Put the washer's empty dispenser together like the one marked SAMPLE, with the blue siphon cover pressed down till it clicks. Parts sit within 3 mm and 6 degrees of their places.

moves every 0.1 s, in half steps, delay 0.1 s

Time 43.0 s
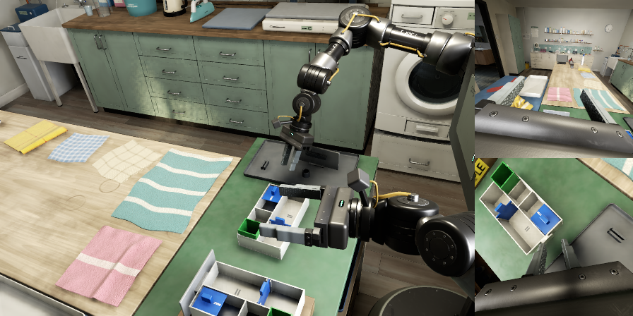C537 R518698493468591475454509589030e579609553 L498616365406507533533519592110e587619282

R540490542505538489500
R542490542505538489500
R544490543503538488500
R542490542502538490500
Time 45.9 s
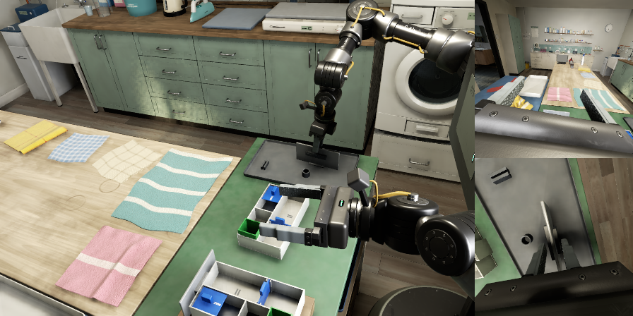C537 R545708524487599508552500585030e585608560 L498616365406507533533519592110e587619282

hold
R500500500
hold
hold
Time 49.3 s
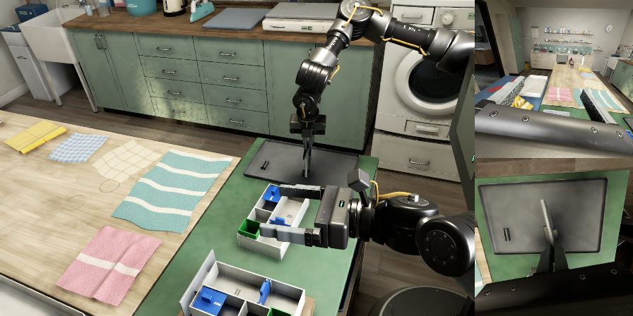C537 R535694509505599515596500473005e572598537 L498616365406507533533519592110e587619282

R483496476500542502500e488492464
R483494474500540502500
R485496474500540500500
R486496478500540500500
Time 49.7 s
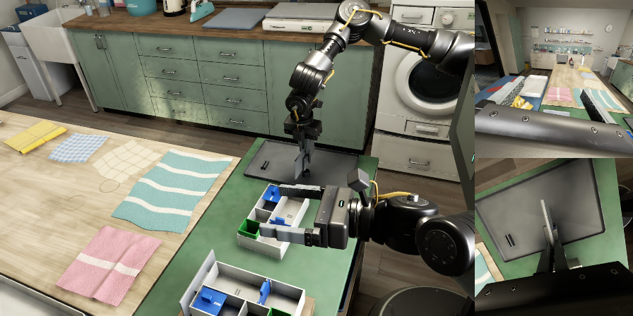C537 R531693503509599513583500444005e568598529 L498616365406507533533519592110e587619282

R484496480500542500500e489504475
R485496478500542500500e492494472
R485496478500540500500e492496472
R487496476500540500500
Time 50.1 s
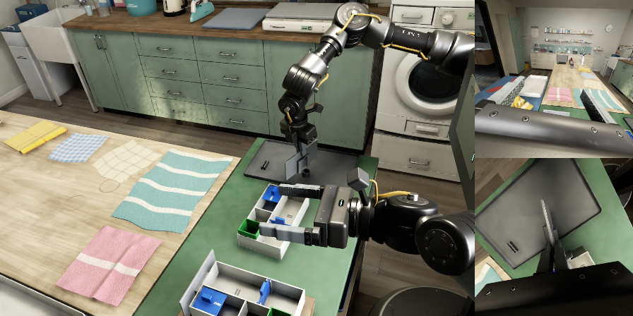C537 R528693499512599510564500423005e566598523 L498616365406507533533519592110e587619282

R486494478500542500500
R486496478500542500500
R485496478500540502500e495498478
R485496478500540500500e495498476
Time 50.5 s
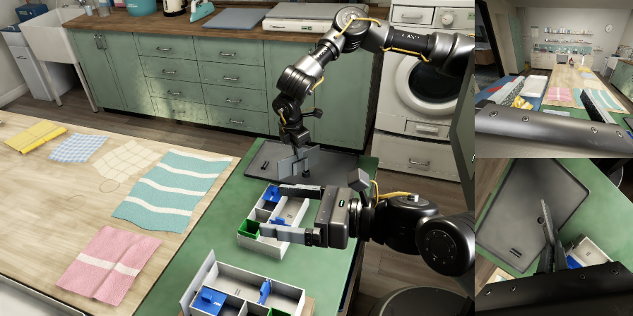C537 R526692495515599507542500409005e565600521 L498616365406507533533519592110e587619282

R485494478500540500500e496500481
R487498476500542500500
R485498478500540500500
R486498480500540500500
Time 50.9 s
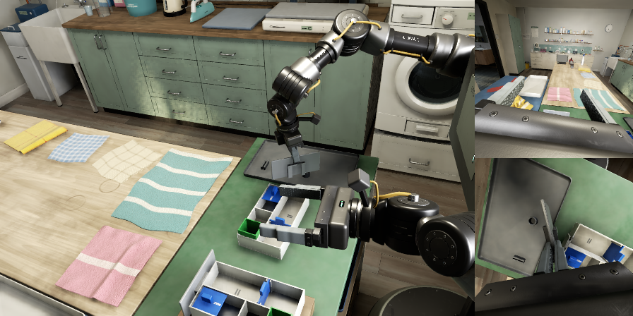C537 R522691490516599502512500401005e563602516 L498616365406507533533519592110e587619282

R486498480500538500500
R488500481500538502500e496504489
R488498481500538502500e498498489
R488498483500538502500
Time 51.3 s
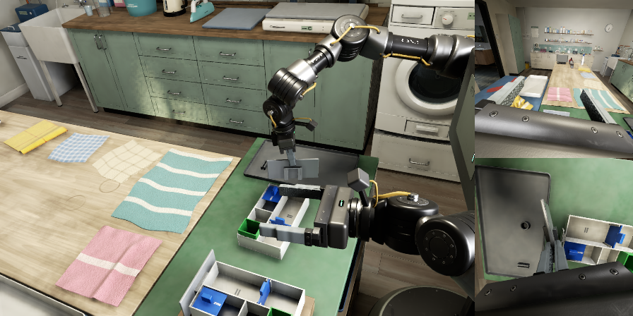C537 R519691486515599498485501401005e563603513 L498616365406507533533519592110e587619282

R489502485498536500500
R492508490498534500500
R495510493500530500500
R497512497500526500500
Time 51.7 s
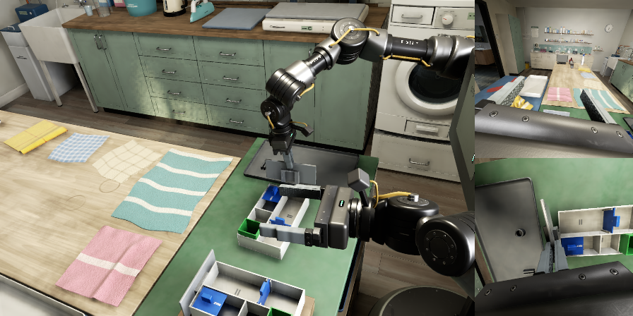C537 R518693484515599494463500407005e562606513 L498616365406507533533519592110e587619282

R498512498500520500500
R500512500
R502510500500504500500
hold
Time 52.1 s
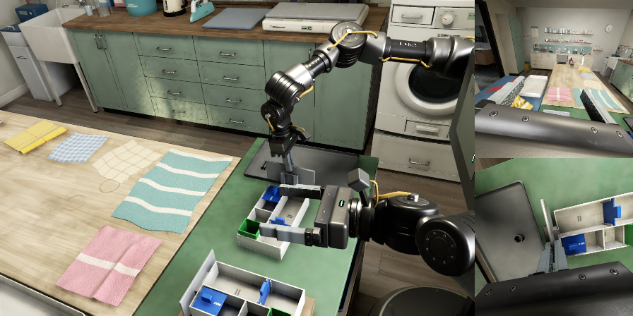C537 R517695484514599493454500411005e562609514 L498616365406507533533519592110e587619282

R500502500
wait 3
R500500500
R500504502
R500508502500498500500
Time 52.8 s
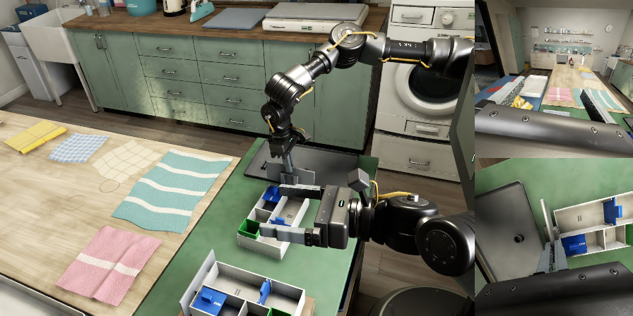C537 R517696484514599493454500411005e562609514 L498616365406507533533519592110e587619282

R500510502
R500512500
R500512500
R500512500
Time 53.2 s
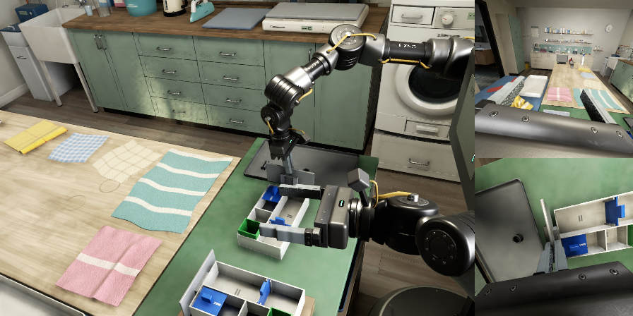C537 R517698484514599493455500411005e561611514 L498616365406507533533519592110e587619282

R500512500
R500512500
R500512500
R500510500
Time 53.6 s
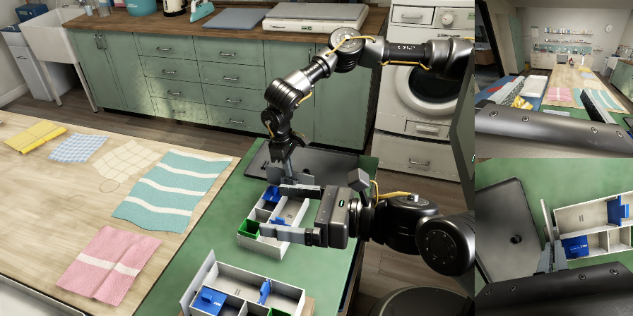C537 R517700484514599493455500411005e561613514 L498616365406507533533519592110e587619282

R502512500
R502512500
R502512500
R500512500
